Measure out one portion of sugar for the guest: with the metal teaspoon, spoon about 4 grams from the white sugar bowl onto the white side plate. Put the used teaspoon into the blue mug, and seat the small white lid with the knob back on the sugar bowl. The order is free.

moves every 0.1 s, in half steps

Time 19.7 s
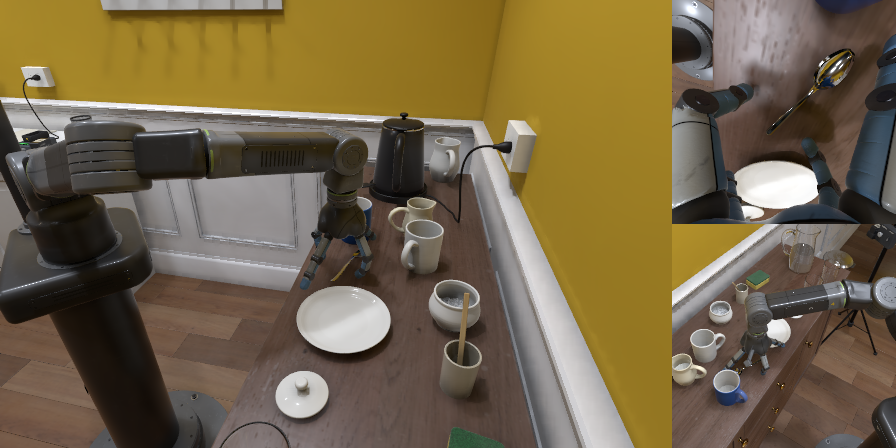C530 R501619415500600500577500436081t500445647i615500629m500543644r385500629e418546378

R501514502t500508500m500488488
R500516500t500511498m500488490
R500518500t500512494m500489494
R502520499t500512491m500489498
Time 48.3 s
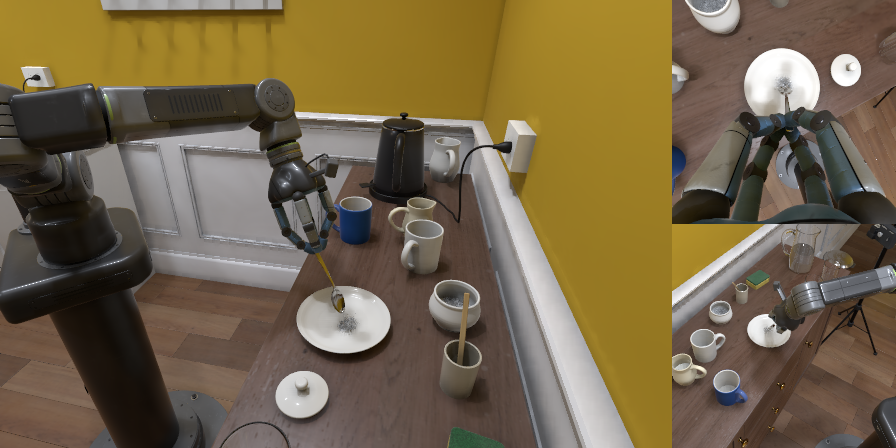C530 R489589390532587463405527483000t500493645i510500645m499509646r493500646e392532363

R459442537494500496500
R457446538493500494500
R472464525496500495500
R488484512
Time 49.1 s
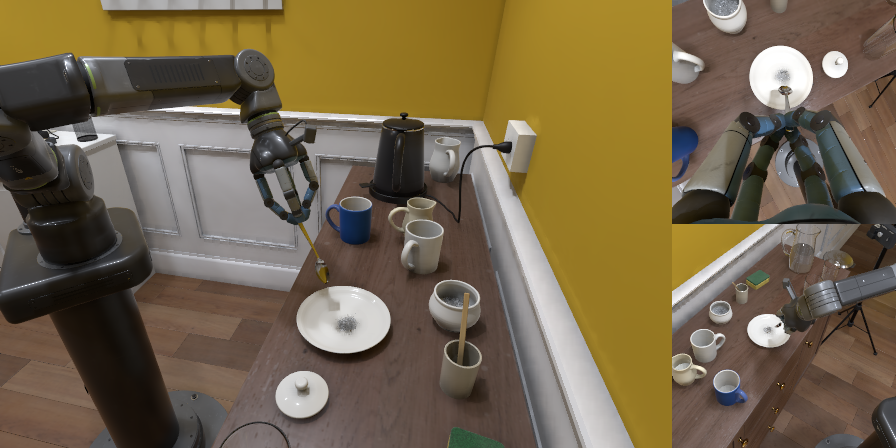C530 R482579397534585460406529482000t500493645i510500645m499509646r493500646e388526365

R516464572
R522454597500498500500
R522456597500498500500e557482556
R524462601500496500500e558488560
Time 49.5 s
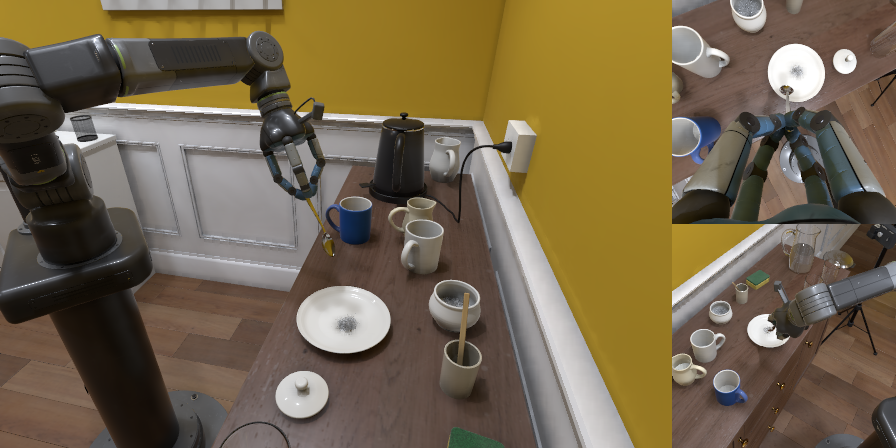C530 R485572411534585461406529481000t500493645i510500645m499509646r493500646e396522374

R524468603
R527476604500498500500
R527484604501498502500
R528490606501496502500
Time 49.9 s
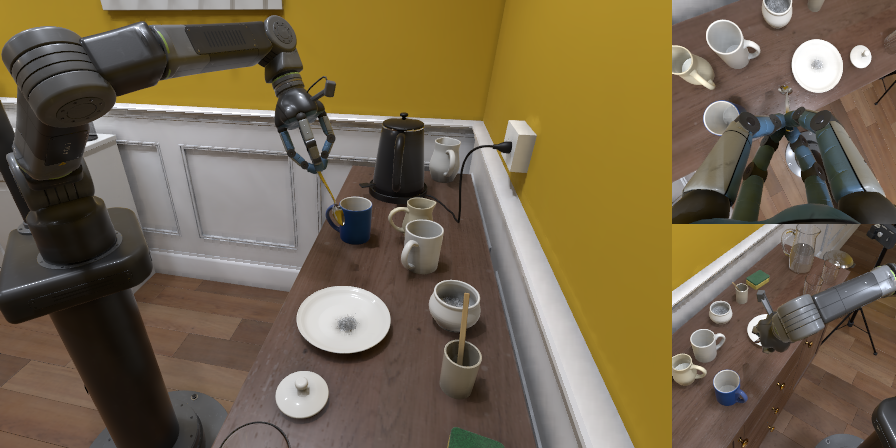C530 R490567430535585461406529480000t500493645i510500645m499509646r493500646e407520387

R527494608503496501500
R525498609
R525504609503498501500
R525504609
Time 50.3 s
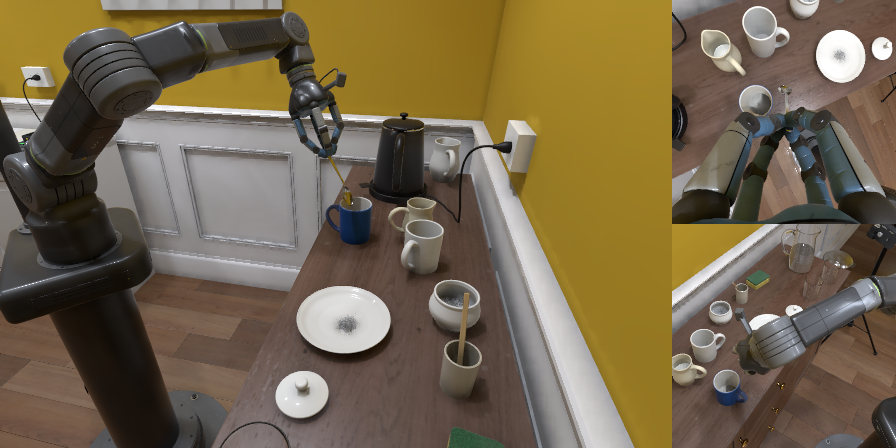C530 R495567450534586463406528479000t500493645i510500645m499509646r493500646e417522402

R524504603501496502500
R516502572
hold
hold
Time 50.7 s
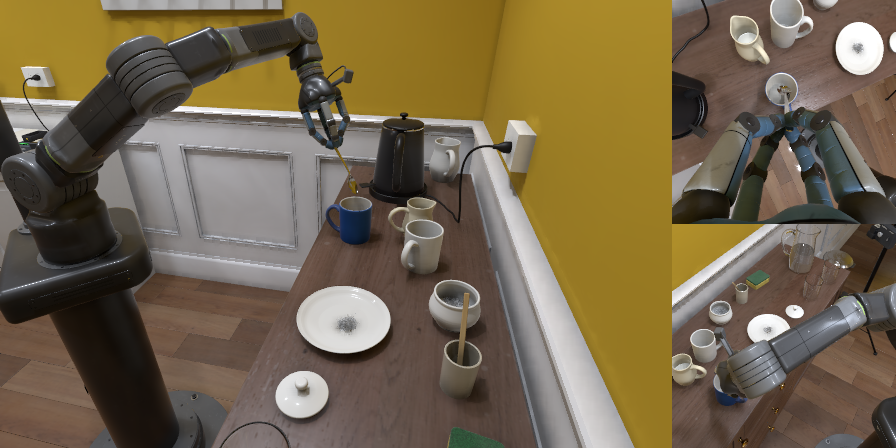C530 R498567464534587464406527477000t500493645i510500645m499509646r493500646e423525414

hold
hold
R505528496507502501500
R511556491511504506500
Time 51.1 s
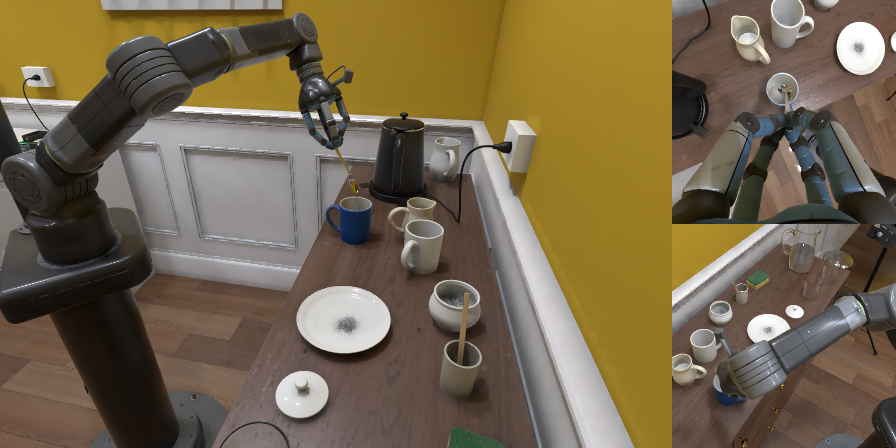C530 R498568464534587465407527478000t500493645i510500645m499509646r493500646e423525413

R514578487511504506500
R513578490508502503500
R511576491502502499500
R509574492
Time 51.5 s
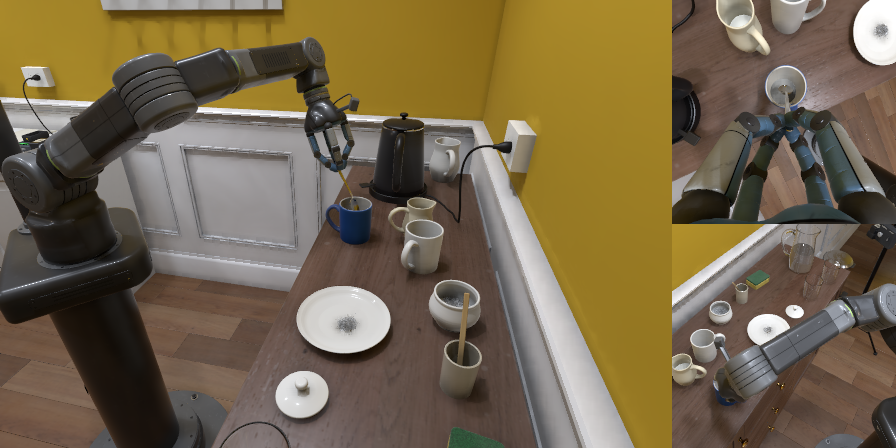C530 R500583462531590469405526481000t500493645i510500645m499509646r493500646e426531409

R508566494498500496500
R507556495498500496500
R504542498496500495500
R502530499496500495500
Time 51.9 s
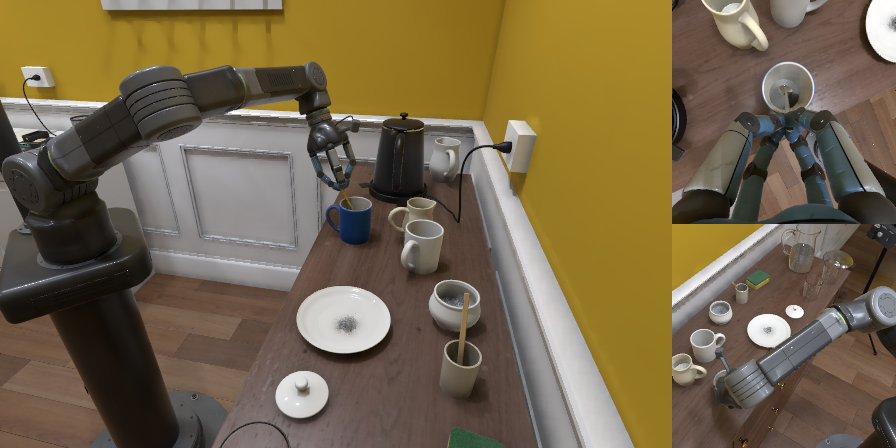C530 R502593461533589467406528481000t500493645i510500645m499509646r493500646e427534408

R500518500
R500508500
hold
hold
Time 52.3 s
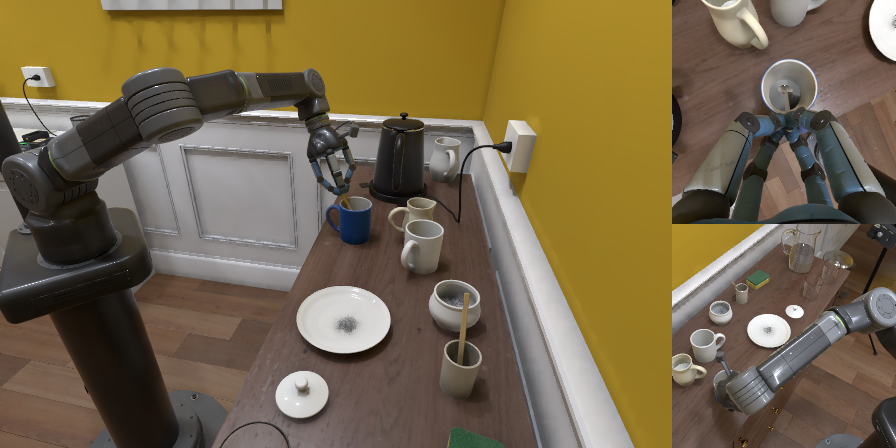C530 R502596461534588466406529480000t500493645i510500645m499509646r493500646e428535408

hold
Rt500509495i489502494m501483490r516500491
Rt500503498i496501498m500494497r506500497
Rt500499500i501500500m500501500r499500500
Rt500499500i501500500
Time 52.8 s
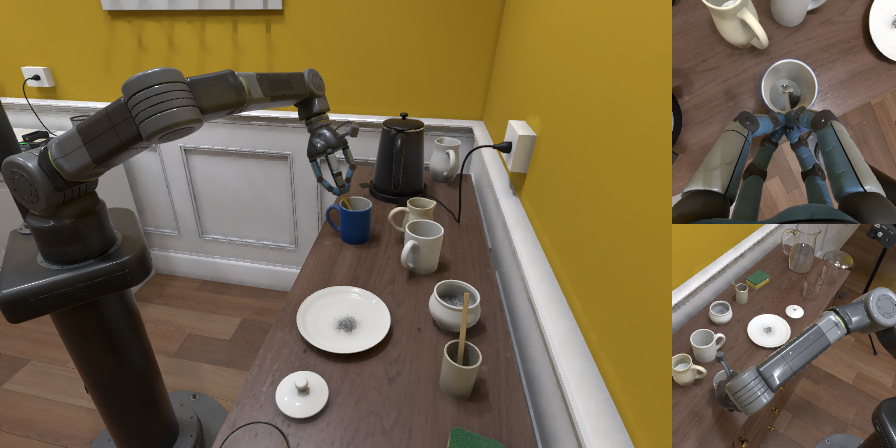C530 R502596461534588466406529480004t500492646i512500645m499511647r491500647e428535408

Rt500499499i501500499m500501499r499500499
Rt500498499i502500499m500501499r499500499
Rt500494500i506500500m500505500r494500500
Rt500493501i508500501m501506500r493500500
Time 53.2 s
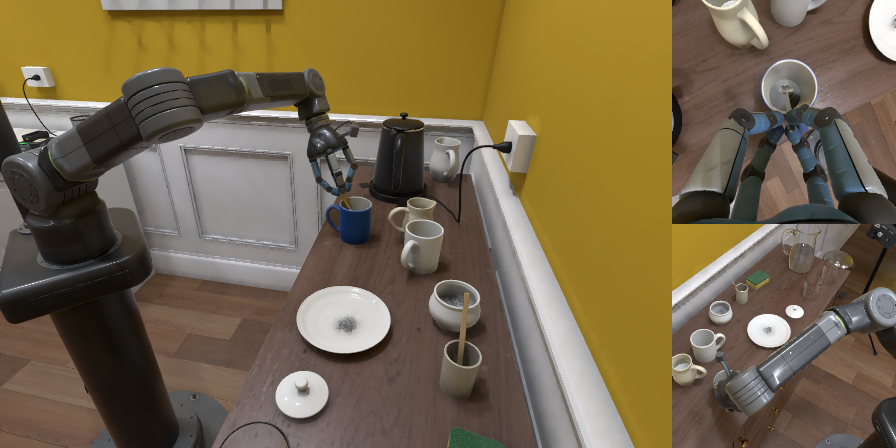C530 R502596461534588466406529480011t500487645i515500645m499514647r487500646e428535408

Rt500494501i506500501
Ri502500502
Ri499500501
hold
Rt500499501
Rt500499500r499500500
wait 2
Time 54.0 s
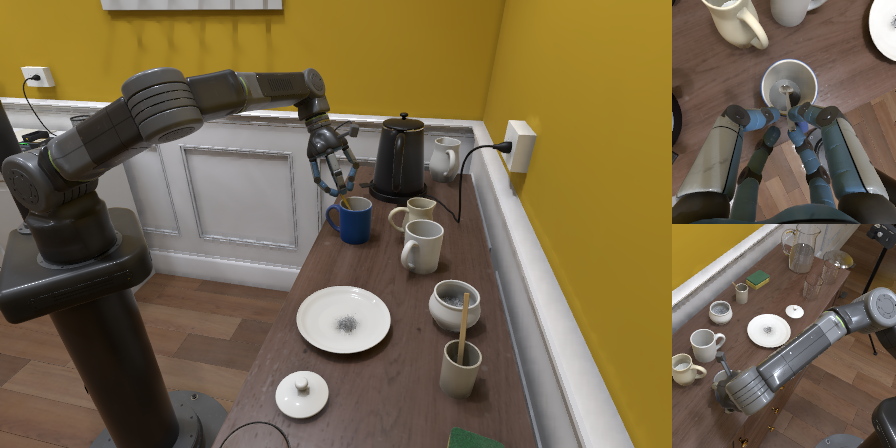C530 R502596461534588466406529480020t500482646i518500647m500518647r482500646e428535408

R495484504
R489470509
R485458515
R487462514
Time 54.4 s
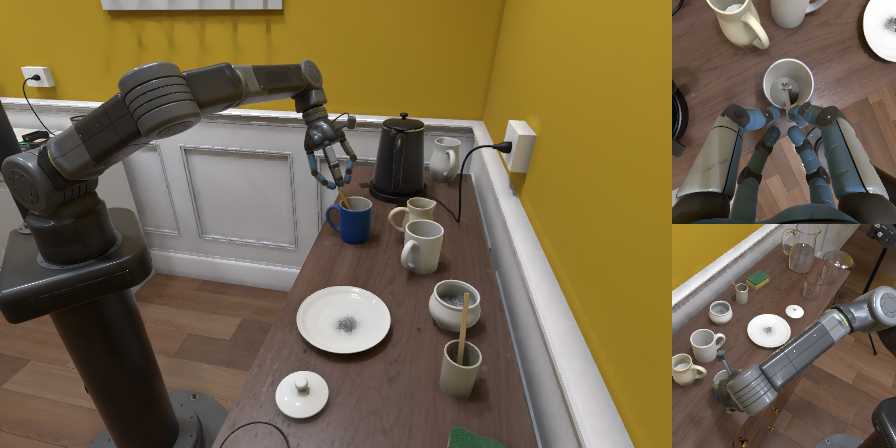C530 R500590463534588466406529480020t500482646i518500647m500518647r482500646e427533409

R491472510
R496486506
hold
hold
hold
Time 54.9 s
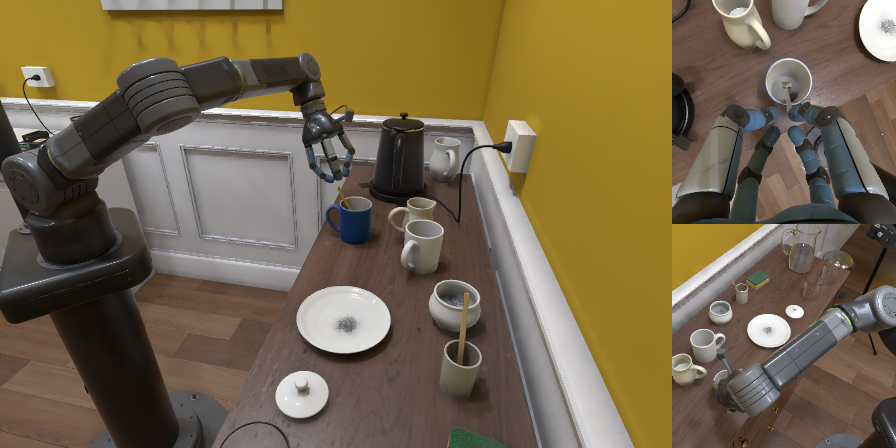C530 R499588464534588466406529480020t500482646i518500647m500518647r482500646e426532410

R486494456501492502500t500499500i501500500m500501500r499500500
R473488412503486503500t500498500i502500500m500502500r498500500
R466484375505484502500
R468486374505484502500m500502500
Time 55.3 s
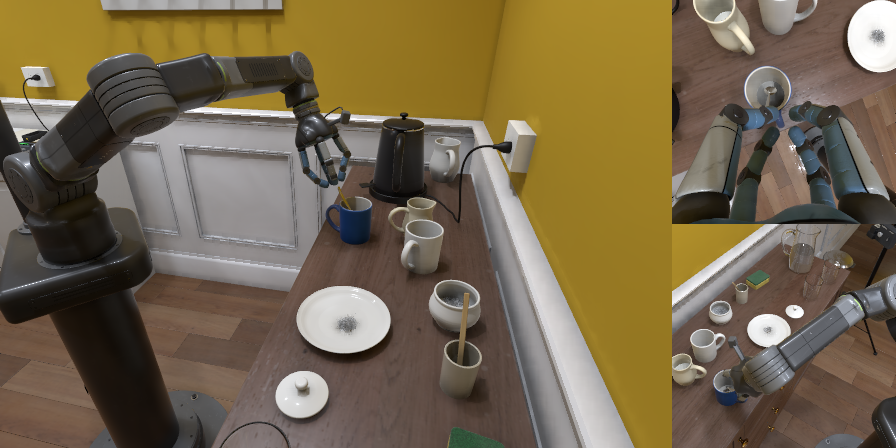C530 R495586452536588470408529475023t500480646i519500646m500519647r481500646e420529396

R469490372503486503500i501500500
R471494371503488503500t500499500i501500500r499500500e422504394
R473498370503490501500m500501500e421512401
R474500369503490501500i501500500m500501500r499500500e419518408
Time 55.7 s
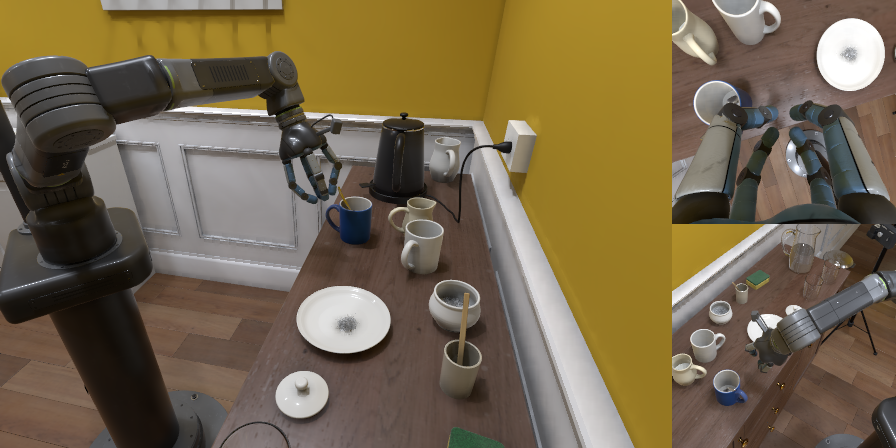C530 R490585428537589475410528468025t500479646i520500647m500520647r480500646e405528376

R474502369501490502500e417520418
R477502371502490504500t500499500i501500500m500501500r499500500e416524427
R479504370502490504500i501500500e417528433
R481506369503490501500t500499500i501500500m500501500r499500500e418532441
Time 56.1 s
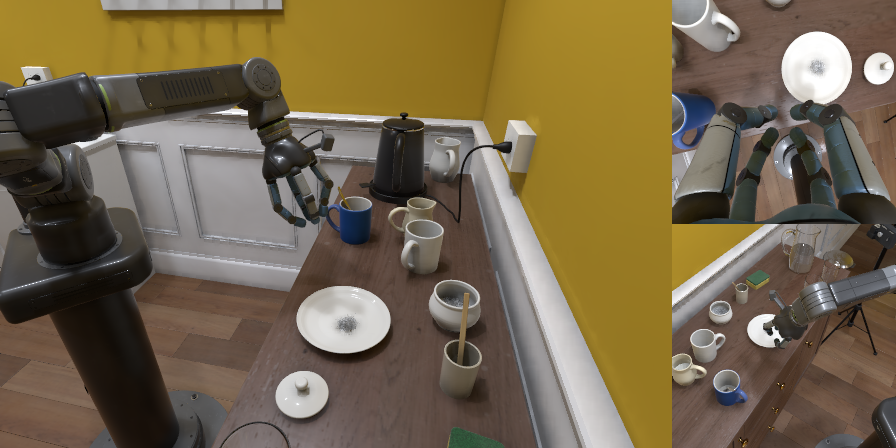C530 R486585404537590479412528462027t500478646i521500647m500521647r479500646e390533362

R482510371503492501500i501500500e422536446
R482514373503492501500t500499500i501500500m500501500r499500500
R482518373503490501500e427524468
R482524371503490501500e429512476
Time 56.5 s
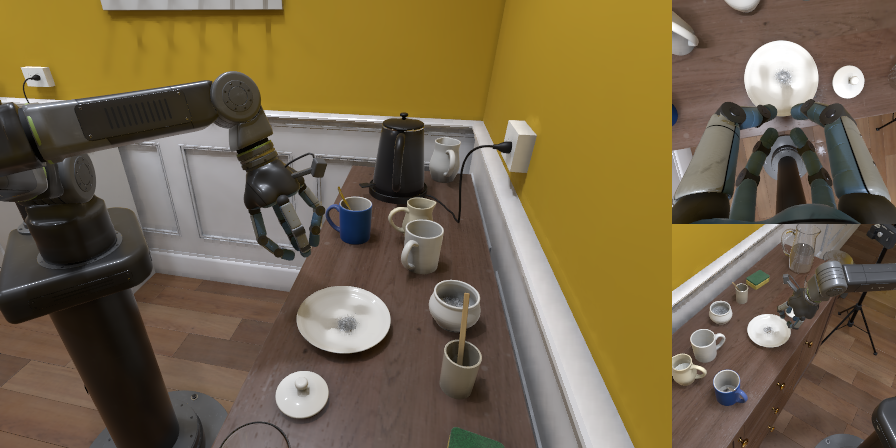C530 R482587381538591483414528457029t500478646i522500647m500522647r478500646e376539353

R482530371503488501500e435514480
R482536373503488501500e444510487
R488544375503488501500e458516488
R493552381503488503500e475510493
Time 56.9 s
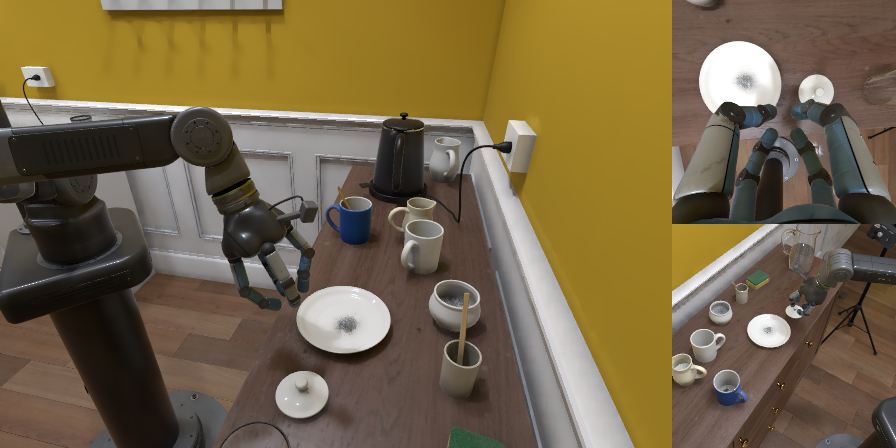C530 R480594357538591487417528451029t500477646i522500647m500523647r478500646e365541350

R503570394503488503500e494510496
R510580413501490502500e507510497
R509562446e509510496
R505530476
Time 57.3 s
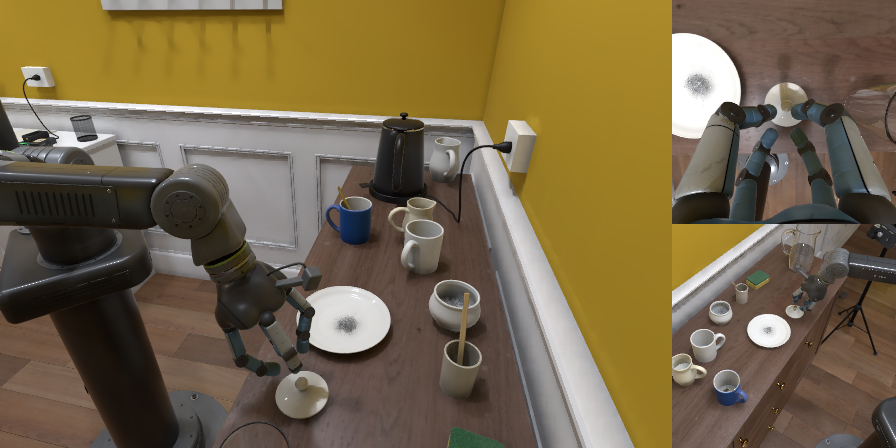C530 R481607341538592491420527447029t500477646i522500647m500523647r478500646e366543349

hold
hold
hold
hold
R506516499
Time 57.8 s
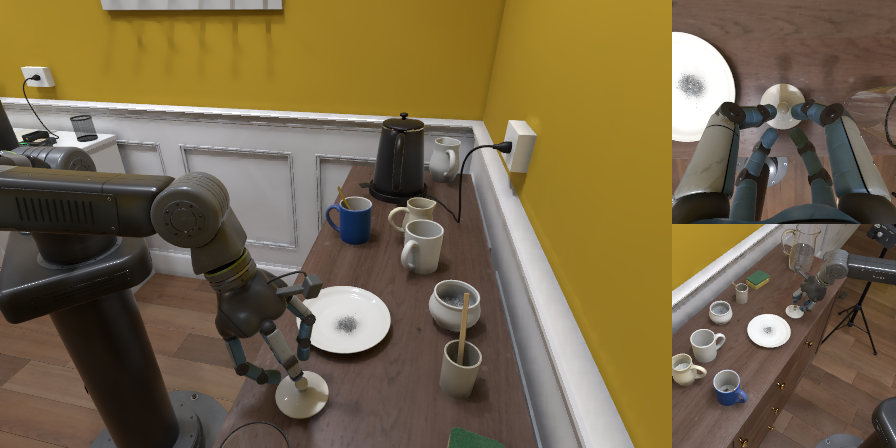C530 R481607340538592491420527446029t500477646i522500647m500523647r478500646e366543349

R513530499
R517538499
R516532497e518502501
R514530496e518494506
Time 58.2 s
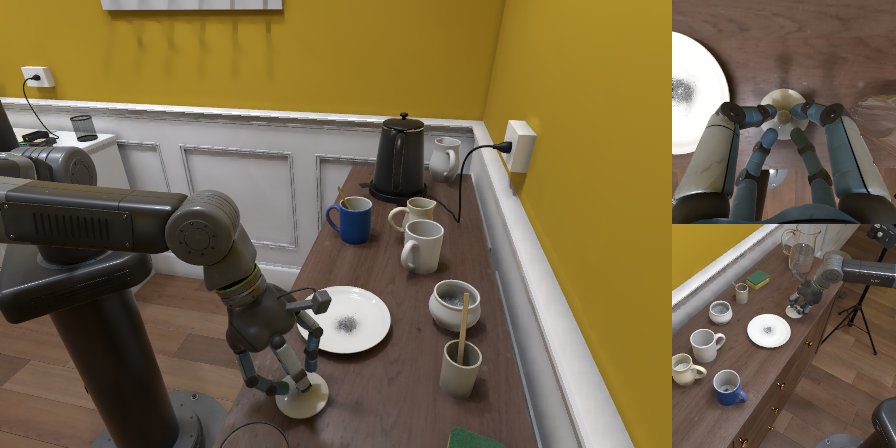C530 R484614340538592491420527446029t500477646i522500647m500523647r478500646e368546349

R514526498e518490506
R508518499
R504508500
hold
Rr499500501
hold
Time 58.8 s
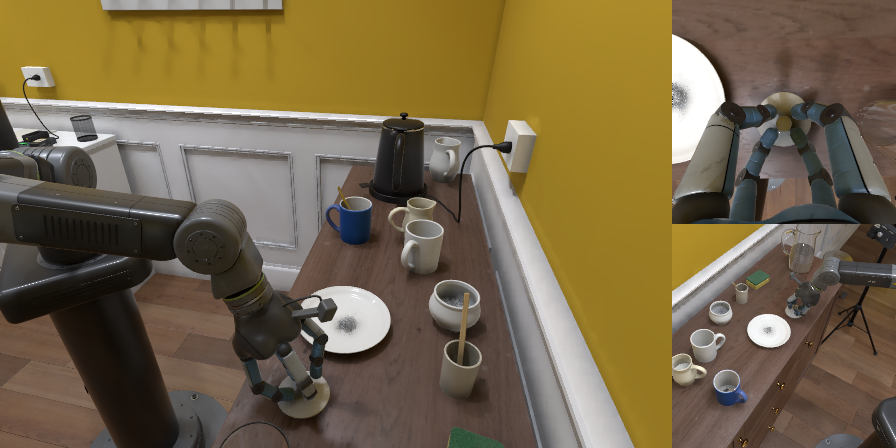C530 R485616340538592491420527446029t500477646i522500647m500522646r478500646e371544350

Rt500502500i497500500m500498500r501500501
Rt500504500i495500500m500496500r504500500
Rt500504500i495500500
Rt500504500i495500500m499496500r504500500
Rt500504500i497500500m499496500r504501500
Rt500499500i500500499m499496500r504501500
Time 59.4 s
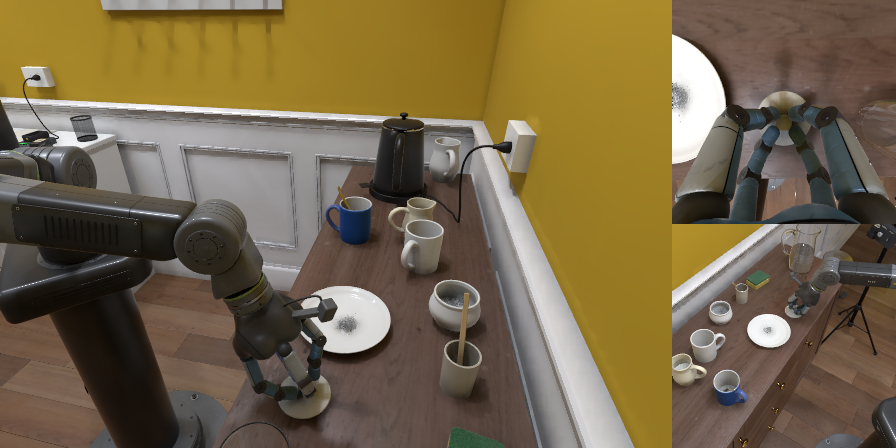C530 R485616340538592491420527446020t500482647i518500647m501517646r483500646e371544350

Rt500499500i500500499m499495500r504501500
Rm499495500r505500500
Rt500503499i496500499m499498499r502501499
Rt500507497i491500496m498494496r506501496
Rt500509496i487500494m498490494r510502494
hold
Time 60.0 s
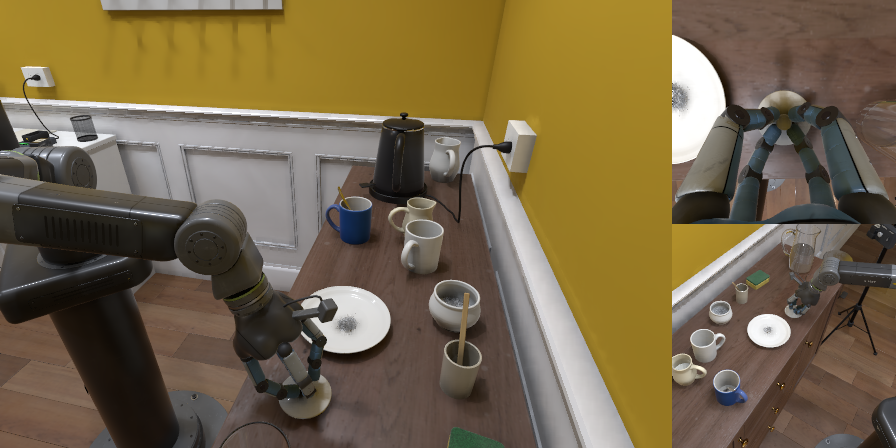C530 R485616340538592491420527446016t500482646i518500646m501514645r486499645e371544350

R500500500t500508496i487500494
R500494500m499490495r510501495
R499484498t500508496
R499472498t500505498i491499496m500494497r506501497
R499462498
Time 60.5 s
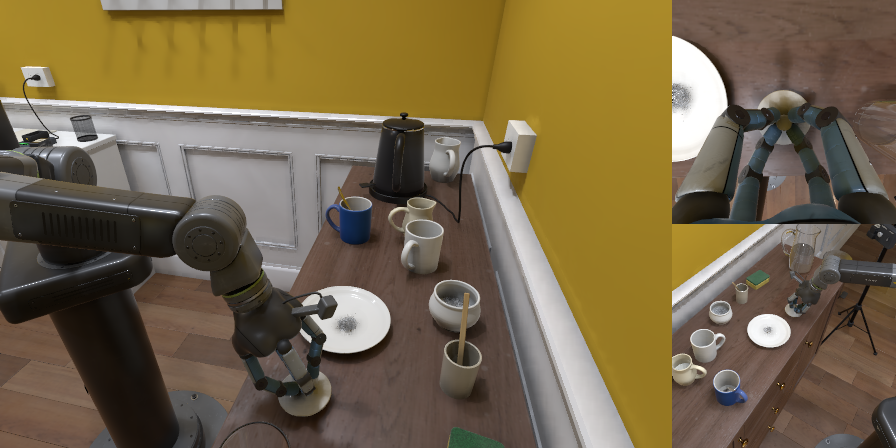C530 R485614340538592491420527446016t500483646i517501646m501515646r485499645e371544350

R500452500m500493497
R500450500
R500462500
Rt500506497i490499495m500491496r508500496
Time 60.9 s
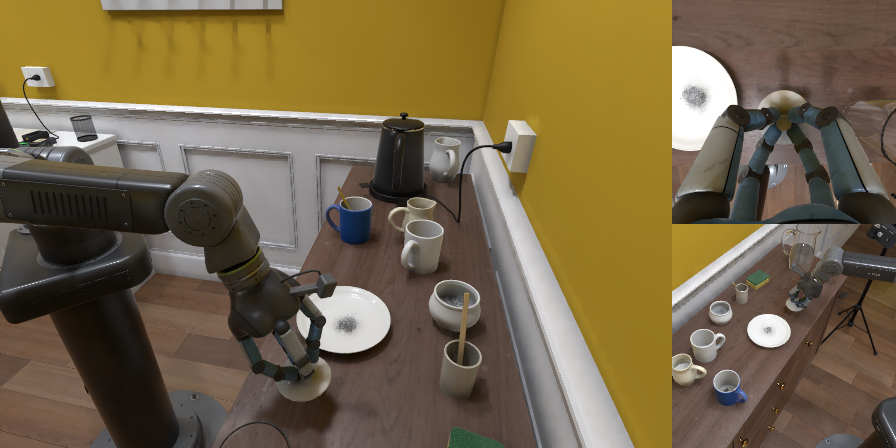C530 R485606340538592491420527446017t500483646i517500646m501515646r485500646e370541351

R500496500t500507497i489499495m500490495r510501496
Rt500508496i487499494m500489494r511501495
hold
R504496505m500489495
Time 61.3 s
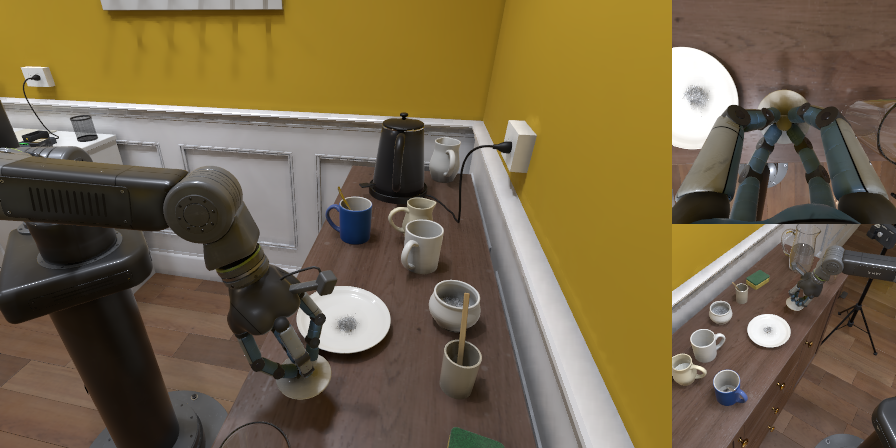C530 R485605340538592491420527446016t500483646i517500646m501515646r486500646e370540351

R521480528500500496500
R542464556499500492500
R561462581499500492500
R567470591498500494500
